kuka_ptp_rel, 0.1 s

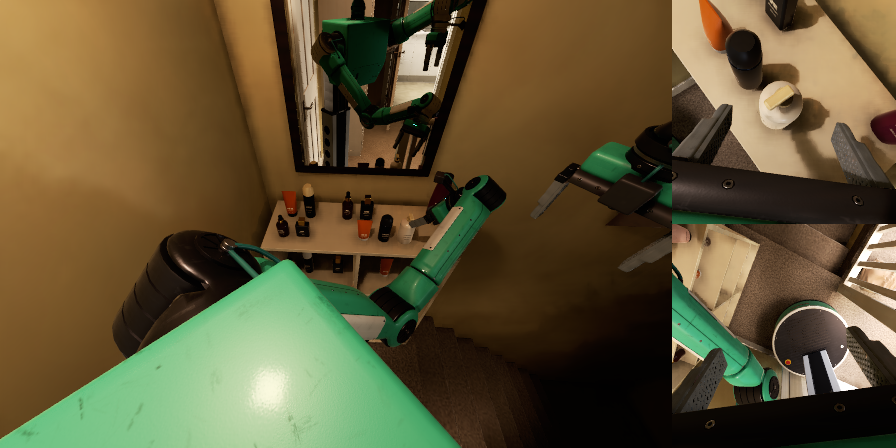R joints 121 18 -102 96 -64 85 -97, 543 -6 408, 5 1 -100, -16 -99 -2, 110. L joints 40 -15 7 79 123 109 70, 679 286 146, 2 60 -80, 100 -1 1, 91. Torso joints 810. Camera 110 61 672, 46 53 -72, 75 -66 0

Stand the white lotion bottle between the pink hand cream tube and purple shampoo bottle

; hold
